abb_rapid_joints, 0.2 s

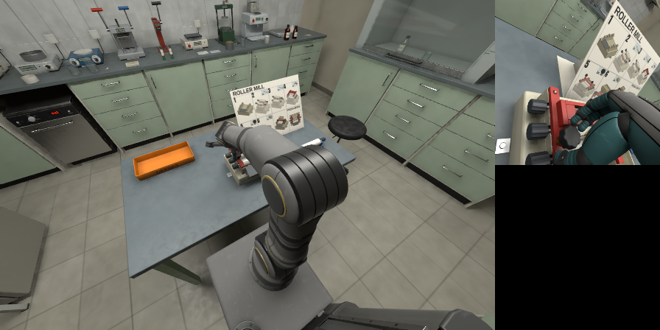R joints 0 -3 -3 123 -39 37 67, 448 -79 140, -1 1 -100, 72 -69 -2, 38, tips 13 14 104, 18 64 106, 3 64 105. Torso joints 513. Base. Head -29 50. Camera 6 121 641, 56 -32 -76, -49 -87 0
MoveAbsJ [0.3,-3.0,-3.0,123.3,-39.1,37.4,67.3], vmax, fine, tool0;
g_MoveTo 38.1;
Set_thumb [13.2,13.8,104.4];
Set_index [17.8,64.5,105.5];
Set_middle [2.9,64.3,104.8];
Set_torso [512.9];
Set_base [0.0,0.0,0.0];
Set_head [-29.3,49.8];

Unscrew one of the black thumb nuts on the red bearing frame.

MoveAbsJ [-2.4,7.7,0.9,111.2,-42.5,62.6,102.7], vmax, fine, tool0;
g_MoveTo 37.7;
Set_thumb [13.4,13.2,104.5];
Set_index [17.8,64.4,105.5];
Set_middle [3.0,64.0,104.7];
Set_head [-29.2,49.7];
